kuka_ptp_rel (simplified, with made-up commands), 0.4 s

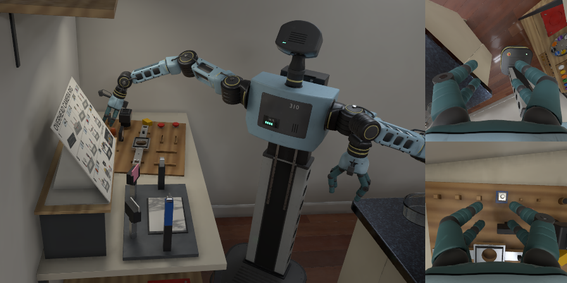R joints 67 116 -101 62 -62 45 -94, 143 -825 139, 20 -31 -93, -85 -53 -1, 42, tips 19 -29 131, 19 29 131, -19 29 131, -19 -29 131. L joints 82 78 -61 126 -78 108 -41, 360 299 300, 0 0 -100, 0 -100 0, 60, tips 19 38 131, 19 -38 131, -19 -37 131, -19 38 131. Torso joints 728. Base. Camera 1510 353 978, -81 -37 -46, -46 89 9

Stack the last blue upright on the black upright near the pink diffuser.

R: PTP_REL {A1 2.01, A2 -2.80, A3 -2.87, A4 -5.28, A5 2.68, A6 0.28, A7 -1.93}
R: GRIP(41.6)
L: PTP_REL {A1 -0.01, A2 0.07, A3 0.00, A4 0.02, A5 0.01, A6 -0.03, A7 -0.04}
L: GRIP(60.3)
